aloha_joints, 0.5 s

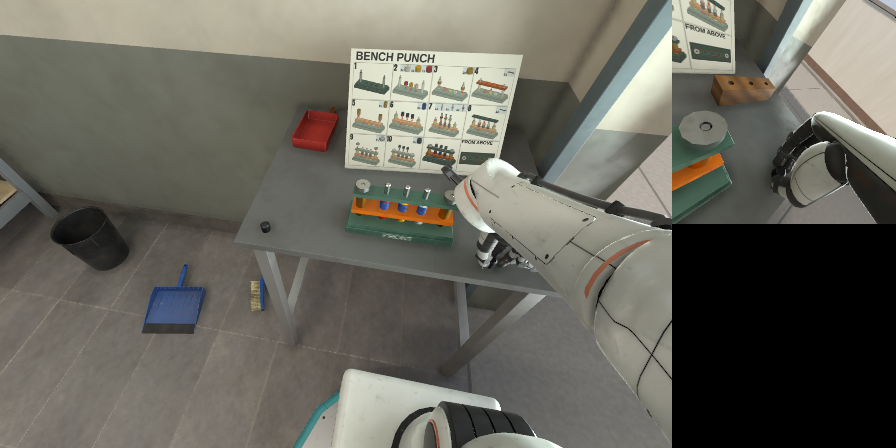R joints -2 -17 140 -61 57 77, 441 -94 25, 0 0 -100, 49 -87 0, 13, tips 21 46 177, 33 80 178, 9 82 178, -14 57 84, -30 57 77. Torso joints 376. Base. Camera 15 171 597, 62 12 -78, 19 -98 0
[-0.040, -0.304, 2.448, -1.063, 0.991, 1.336, 0.10, 0.021, 0.046, 0.177, 0.033, 0.080, 0.178, 0.009, 0.082, 0.178, -0.014, 0.057, 0.084, -0.030, 0.057, 0.077, 0.376, 0.000, 0.000, 0.000]

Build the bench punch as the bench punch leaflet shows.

[-0.045, -0.387, 2.342, -1.018, 1.161, 1.126, 0.00, 0.021, 0.054, 0.175, 0.033, 0.076, 0.177, 0.009, 0.078, 0.176, -0.015, 0.059, 0.080, -0.030, 0.059, 0.073, 0.376, 0.000, 0.000, 0.000]
